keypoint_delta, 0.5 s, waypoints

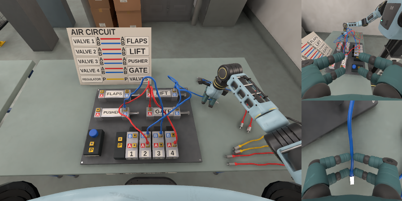R 295 633 409, -9 99 4, 42 1 91, 2, tips 19 -8 109, 19 10 109, -19 10 108, -19 -11 107. L -416 256 223, 94 34 9, 10 -1 -99, 25, tips 19 21 109, 19 -21 109, -19 -21 109, -19 21 109. Base. Head 0 57. Camera 1478, 0 84 54, 100 0 0

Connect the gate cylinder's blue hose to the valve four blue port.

R545394454390453476375459470t500510492i500485488m500488492r500511492 L501500500499500495499500504t500500500i500500500m500500500r500500500 B500500500 E499500
